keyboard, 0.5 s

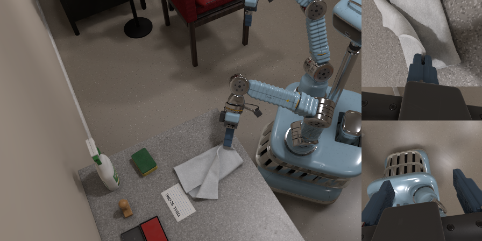R 215 1227 1364, 0 100 0, 34 0 94, 94. L 59 1217 680, -21 74 -64, 16 67 72, 3. Camera 2188, -8 84 54, 100 10 0

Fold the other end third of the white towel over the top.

L> a3 f16 w7 k3 e2 l2 x1
